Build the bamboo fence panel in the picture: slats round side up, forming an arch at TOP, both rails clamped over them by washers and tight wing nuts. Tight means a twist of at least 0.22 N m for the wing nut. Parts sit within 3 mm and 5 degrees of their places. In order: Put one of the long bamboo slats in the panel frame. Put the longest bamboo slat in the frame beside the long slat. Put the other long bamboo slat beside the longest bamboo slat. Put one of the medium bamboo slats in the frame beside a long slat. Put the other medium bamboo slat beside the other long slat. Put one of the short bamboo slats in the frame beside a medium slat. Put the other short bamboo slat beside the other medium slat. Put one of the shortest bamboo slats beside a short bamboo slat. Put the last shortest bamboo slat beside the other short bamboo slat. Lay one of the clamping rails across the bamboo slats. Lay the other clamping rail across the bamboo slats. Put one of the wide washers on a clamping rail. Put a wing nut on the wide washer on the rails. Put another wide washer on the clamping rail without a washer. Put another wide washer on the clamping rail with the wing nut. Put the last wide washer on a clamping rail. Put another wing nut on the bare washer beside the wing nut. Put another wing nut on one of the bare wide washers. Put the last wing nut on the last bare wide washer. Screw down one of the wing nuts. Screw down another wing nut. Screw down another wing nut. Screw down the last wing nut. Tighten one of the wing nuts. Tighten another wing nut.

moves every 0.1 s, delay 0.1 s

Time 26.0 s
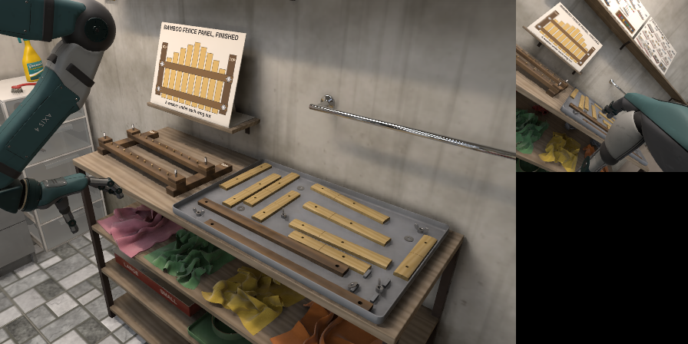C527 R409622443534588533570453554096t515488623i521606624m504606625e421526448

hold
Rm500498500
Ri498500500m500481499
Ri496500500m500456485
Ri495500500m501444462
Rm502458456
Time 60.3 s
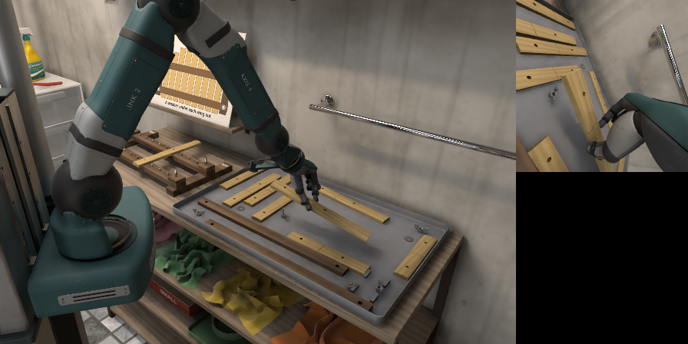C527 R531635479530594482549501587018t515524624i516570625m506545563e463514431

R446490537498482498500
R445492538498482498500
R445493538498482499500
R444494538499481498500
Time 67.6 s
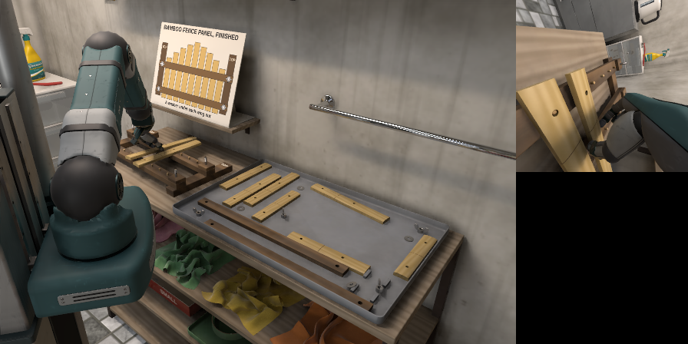C527 R408646584545582536426511566017t515526624i516571625m506545563e417545479

hold
Rt501509498i501489498
R500501499t500502500i500498500
R499502499t500498500i500502500
Rt500496500i500503500
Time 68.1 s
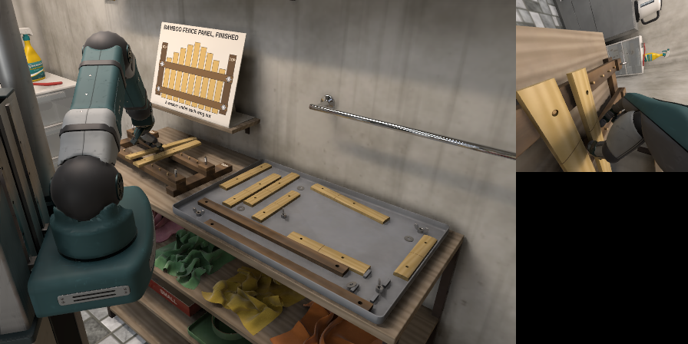C527 R408646584545582536426511566018t515526624i515573625m506545563e417544479

hold
hold
Rt501496501
hold
Rt502495501
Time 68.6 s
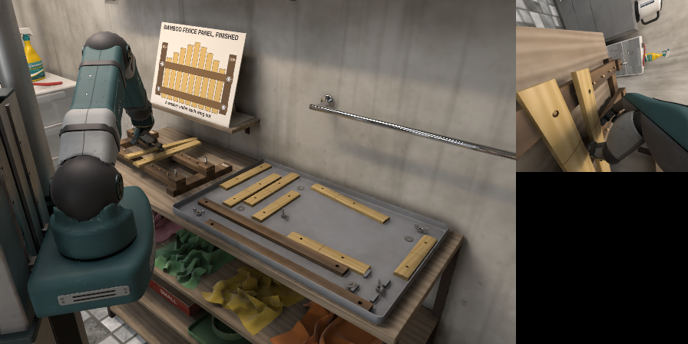C527 R408646584545582536426511566020t514525623i515575625m506545563e417545479

Rt502494501
hold
R501500499t503493501
R501498499
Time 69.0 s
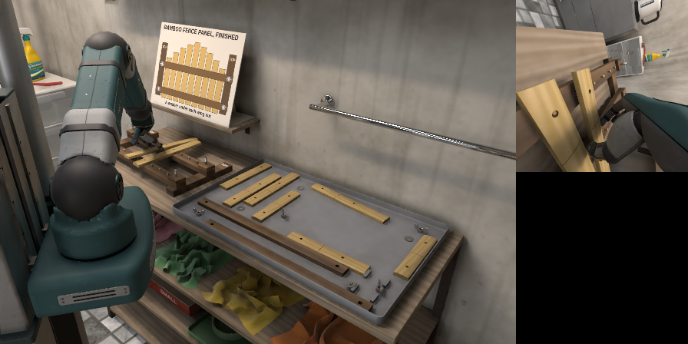C527 R408646584545582536426511566020t514525623i515575625m506545563e417545479

R500496499t503492501
R500491498
R501484496t502492501
R501477493t499498500m500500501
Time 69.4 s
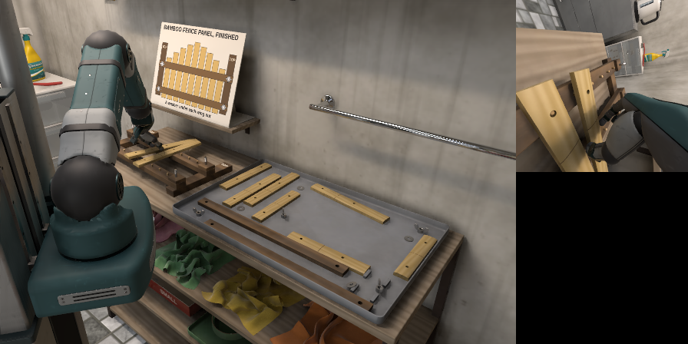C527 R408645584545582536426511566025t517520624i515575625m506545563e417543478

R501473490t498501500i500499500m500499505
R501474490m500498507
R501480492i499500500m500498508
R501488495i500501500m500500506
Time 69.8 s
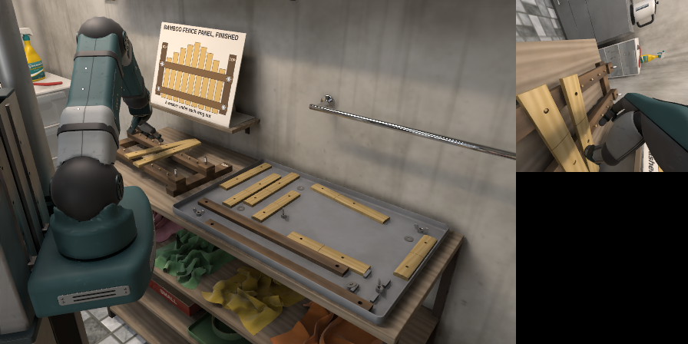C527 R408634581545582536426511566026t516518624i515574625m506544567e417536473

Ri500501500m500501504
R500499499m500501503
hold
hold
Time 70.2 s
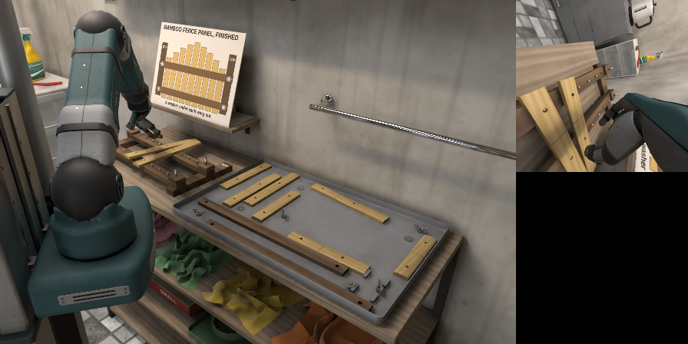C527 R408632579545582536426511566026t515519624i515575625m506544574e417533471

R487500491500497500500t500505500i500495500
R475502483500495500500
R472504482500495500500t500505500
R478507486500496500500t500504500i500495500
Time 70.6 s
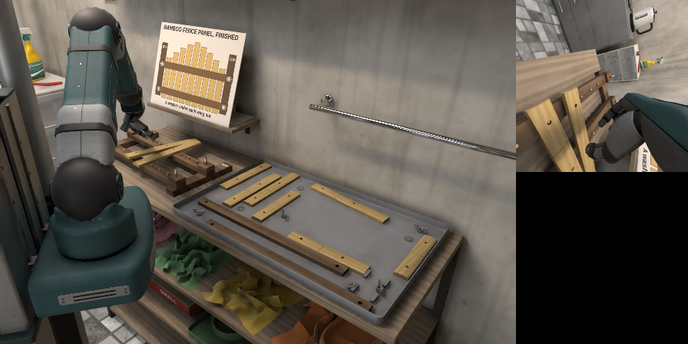C527 R403632576544582537424511564021t516522624i515572625m506544574e416532470

R487509492t500504500
R494509496t500504500i500495500
R498508499t500504500i500495500
R500508500t500504500i500495500
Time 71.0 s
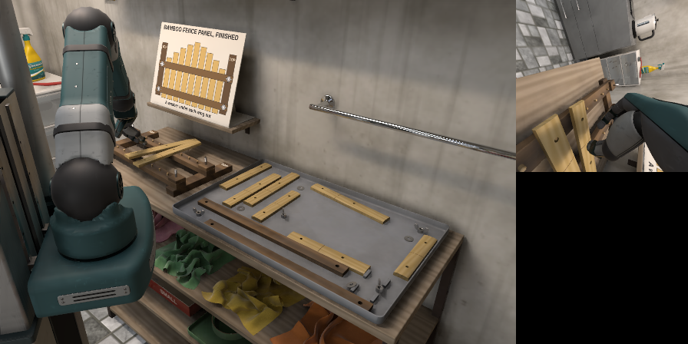C527 R397635572542582539421511561014t516526624i515567625m506544574e413532469

R500508500t499504500i500495500
R500508500t499504500i500495500
R500509500t499504500i500495500
R500509500t500505500i500495500
